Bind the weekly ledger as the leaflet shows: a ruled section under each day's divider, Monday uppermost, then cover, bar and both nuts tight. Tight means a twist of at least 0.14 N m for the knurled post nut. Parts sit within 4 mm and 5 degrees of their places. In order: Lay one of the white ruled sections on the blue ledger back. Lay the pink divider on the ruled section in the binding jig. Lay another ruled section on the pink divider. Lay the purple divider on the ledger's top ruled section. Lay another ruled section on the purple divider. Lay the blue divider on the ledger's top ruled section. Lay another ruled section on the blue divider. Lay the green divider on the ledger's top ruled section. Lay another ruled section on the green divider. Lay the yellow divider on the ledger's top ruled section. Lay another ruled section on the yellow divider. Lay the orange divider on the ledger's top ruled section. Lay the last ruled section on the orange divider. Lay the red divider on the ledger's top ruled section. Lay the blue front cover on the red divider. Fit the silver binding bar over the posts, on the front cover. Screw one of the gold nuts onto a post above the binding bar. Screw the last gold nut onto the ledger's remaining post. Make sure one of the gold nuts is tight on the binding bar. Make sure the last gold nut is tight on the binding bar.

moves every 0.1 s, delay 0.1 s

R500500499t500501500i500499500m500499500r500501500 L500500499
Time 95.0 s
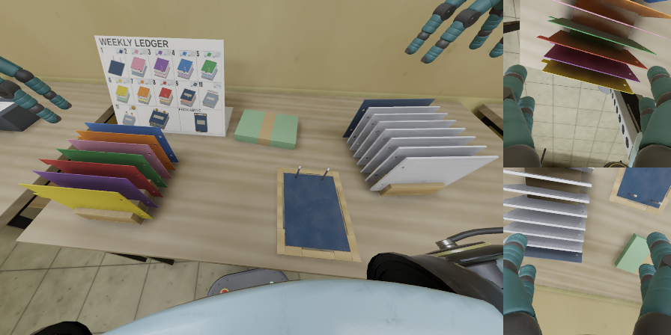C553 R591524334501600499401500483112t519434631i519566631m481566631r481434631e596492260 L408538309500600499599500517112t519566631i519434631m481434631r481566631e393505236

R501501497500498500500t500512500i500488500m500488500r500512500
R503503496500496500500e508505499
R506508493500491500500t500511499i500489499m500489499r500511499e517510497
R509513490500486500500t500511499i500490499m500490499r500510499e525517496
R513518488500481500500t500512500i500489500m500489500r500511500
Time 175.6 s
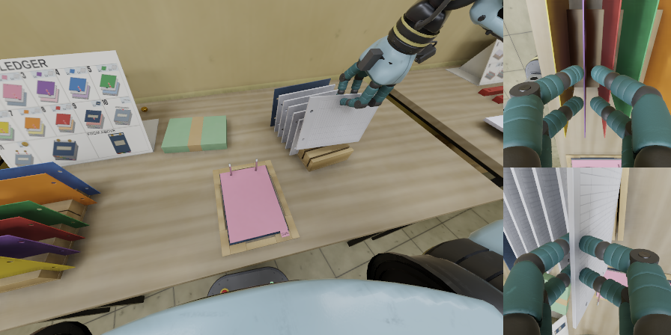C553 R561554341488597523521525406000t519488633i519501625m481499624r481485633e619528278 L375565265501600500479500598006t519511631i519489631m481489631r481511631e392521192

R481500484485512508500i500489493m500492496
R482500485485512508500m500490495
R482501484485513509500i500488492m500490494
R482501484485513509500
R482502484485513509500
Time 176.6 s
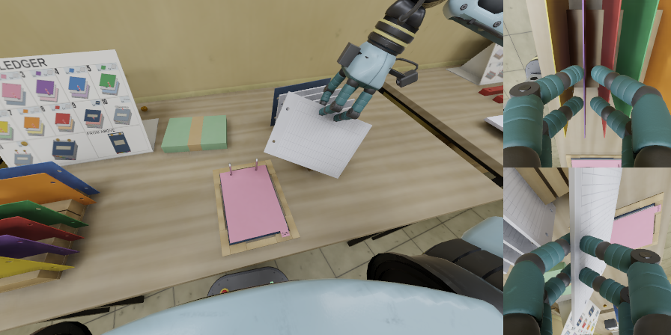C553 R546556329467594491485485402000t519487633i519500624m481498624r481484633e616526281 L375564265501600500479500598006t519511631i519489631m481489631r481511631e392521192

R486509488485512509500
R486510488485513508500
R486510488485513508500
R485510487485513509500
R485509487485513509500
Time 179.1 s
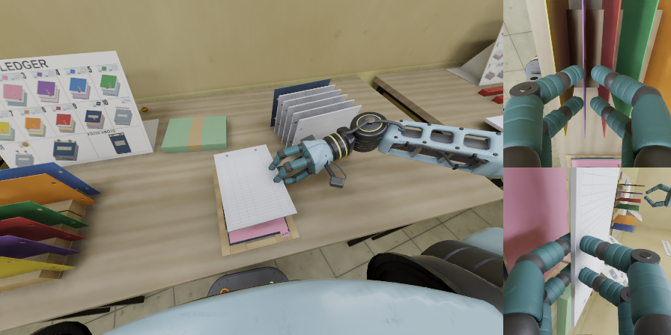C553 R518583309410537477465407487000t519487633i519500624m481498624r481484633e624545274 L375565265501600500479500598006t519511631i519489631m481489631r481511631e392521192

hold
R500501499
hold
hold
R501503499500501500500e500497499
R502508499
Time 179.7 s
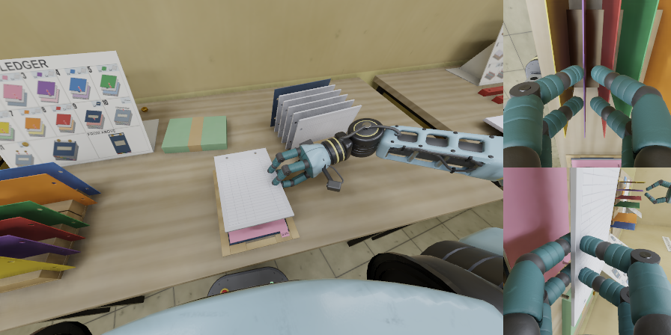C553 R517585308410536477466407488000t519487633i519500624m481498624r481484633e624544274 L375565265501600500479500598006t519511631i519489631m481489631r481511631e392521192

R503511499501502499500
R503512498
R503509498
hold
hold
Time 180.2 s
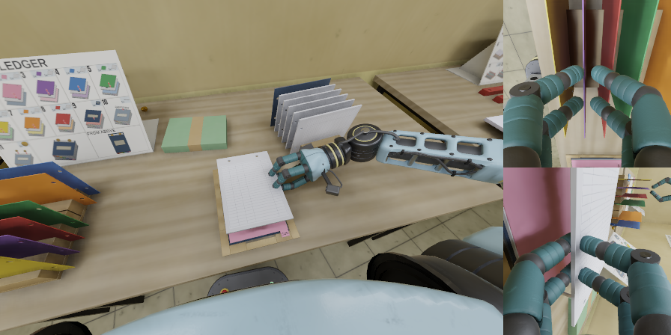C553 R518588308410537479464407488000t519487633i519500624m481498624r481484633e624544273 L375564265501600500479500598006t519511631i519489631m481489631r481511631e392521192

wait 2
R500499499
hold
R500501498500501499500
R500503498
R500505498
R500507499
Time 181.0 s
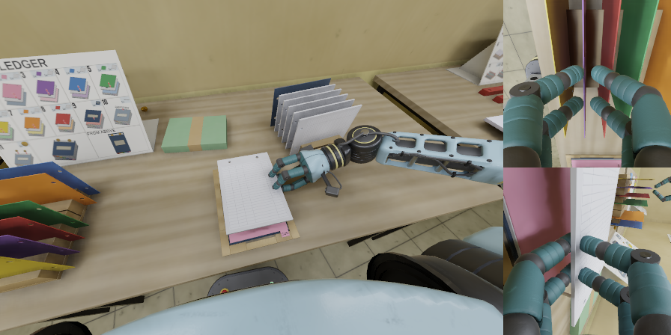C553 R518589308410538479463408489000t519487633i519500624m481498624r481484633e624544273 L375564265501600500479500598006t519511631i519489631m481489631r481511631e392521192

R500509499500500499500
R500511499500499497500
R500512499499499495500e496490509
R500512499499500495500
R501510499499500495500
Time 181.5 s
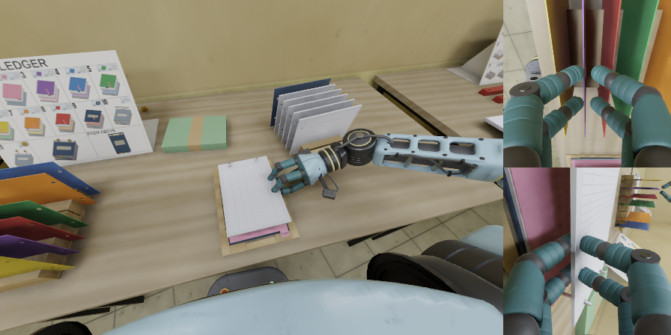C553 R518594308412542479460409489000t519487633i519500624m481498624r481484633e623542276 L375565265501600500479500598006t519511631i519489631m481489631r481511631e392521192

R501508500
hold
R500502500500500499500
hold
hold
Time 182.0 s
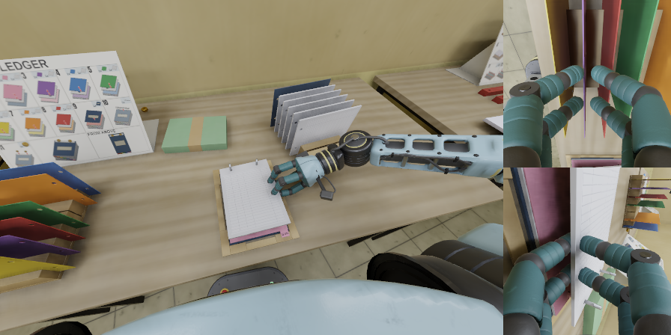C553 R518597308413545478457411490000t519487633i519500624m481498624r481484633e622541278 L375565265501600500479500598006t519511631i519489631m481489631r481511631e392521192

hold
Rt500497499i500502502m500504503r500491500
Rt500489499i500504503m500506505r500492500
Rt500492497i500505504m500507505r500492500
Rt500492496i500503502m500504503r500492500
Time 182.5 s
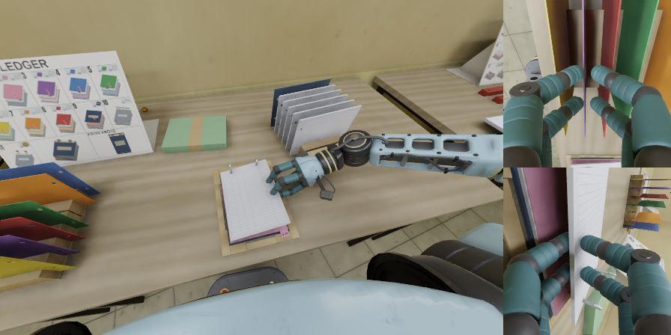C553 R518597308413545478457411490009t519478632i519503627m481502628r481477633e622541278 L375565265501600500479500598006t519511631i519489631m481489631r481511631e392521192

Rt500490497i500500499m500500499r500497500
Rt500485499i500498498m500498498r500499500
Rt500482501r500502500
R501500499t500497502i500498500r500501499
Rt500507502i500499500r500502498
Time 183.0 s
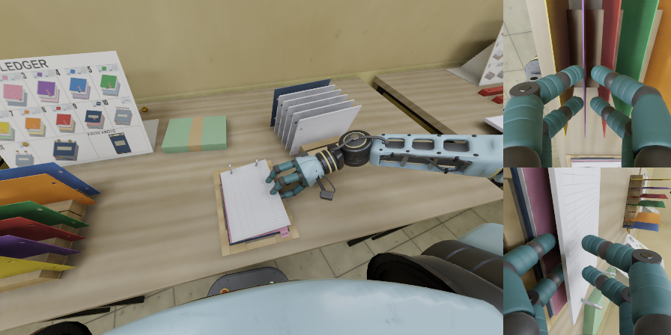C553 R518597308413545478457410490024t519462631i519502626m481502627r481473633e622541278 L375565265501600500479500598006t519511631i519489631m481489631r481511631e392521192

Rt500513502m500499500r500503498
Rt500510501r500505498
Rt500503500r500505498
Rt500498500r500506499
Rr500505500
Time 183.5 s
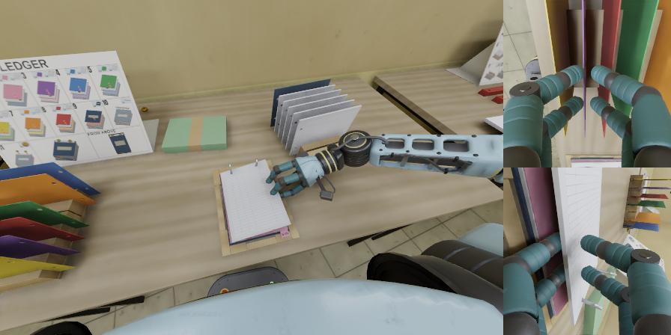C553 R518597308413545478457410490013t519472632i519502626m481501627r481475631e622541278 L375565265501600500479500598006t519511631i519489631m481489631r481511631e392521192

Rr500504502
Rr500503502
Rr500501502
R501499498r500500501
R503499496r500500499
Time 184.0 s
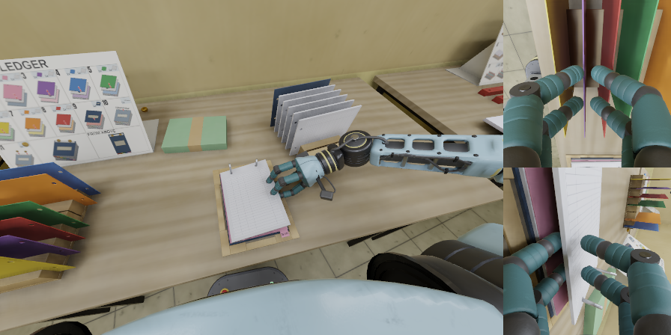C553 R518597308413545478457410490014t519471632i519502626m481501627r481474634e622541278 L375565265501600500479500598006t519511631i519489631m481489631r481511631e392521192

R506500494r500498498
R509500491r500494498
R512500488r500495498
R513499487r500498498
R513499486t500500499r500503499
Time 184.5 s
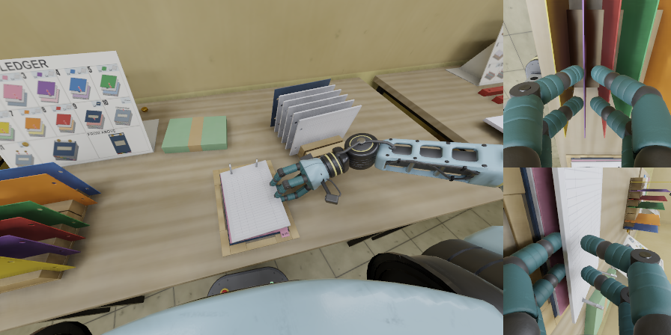C553 R522597305413545479457410490015t519471633i519502626m481501627r481469632e625546271 L375565265501600500479500598006t519511631i519489631m481489631r481511631e392521192

R513499486t500501499r500505501e510538467
R514499487e507545463
R515498489t500501499r500502500
R516497492t500501500i500500501
R515497495t500501500r500500499
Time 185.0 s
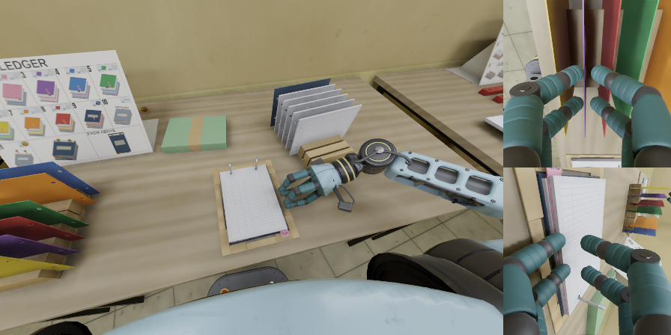C553 R527596301413544479457410490014t519472631i519502626m481501627r481474632e627561258 L375565265501600500479500598006t519511631i519489631m481489631r481511631e392521192

R513498498i500499501
hold
hold
R502500499
hold
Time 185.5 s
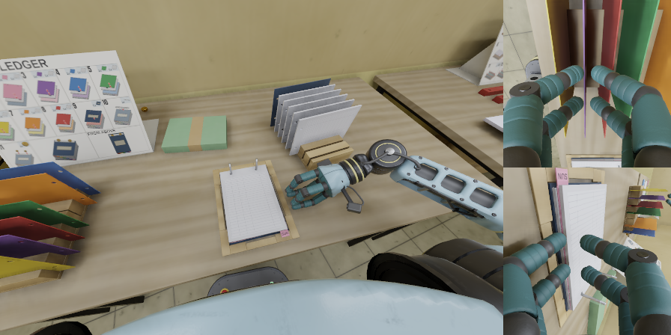C553 R530595300413545479457410490012t519472631i519501627m481501627r481473631e627565254 L375565265501600500479500598006t519511631i519489631m481489631r481511631e392521192

hold
R502493500
R504485501
R507472502501499499500
R509463504502497498500
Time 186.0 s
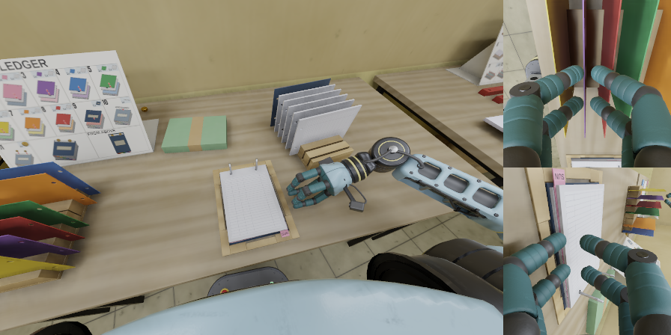C553 R531592300413545478456411489012t519472631i519501627m481501627r481473631e627566253 L375565265501600500479500598006t519511631i519489631m481489631r481511631e392521192

R511462506506494497500
R512466509509491495500
R513473511512488494500
R513477513514486493500
R513480514515485492500
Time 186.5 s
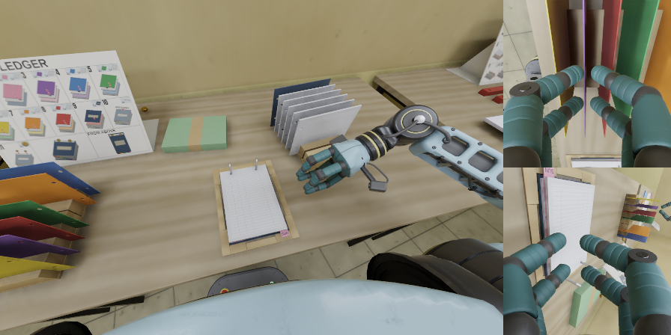C553 R536579304420554475452416474012t519472631i519501627m481501627r481473631e627560259 L375565265501600500479500598006t519511631i519489631m481489631r481511631e392521192

R513480514515485492500
R513481514515485492500
R513481513516485492500
R513481513516485492500
R513480514516485492500
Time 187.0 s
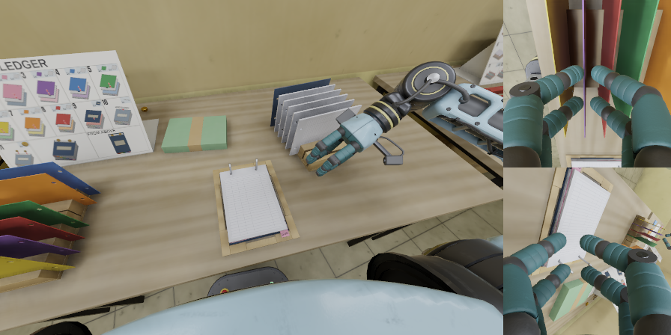C553 R542572310432568472452430447012t519472631i519501627m481501627r481473631e627547266 L375565265501600500479500598006t519511631i519489631m481489631r481511631e392521192

R512480514516485491500
R512481514516485491500
R512481514516485491500
R512481514516485492500
R512481514516485492500
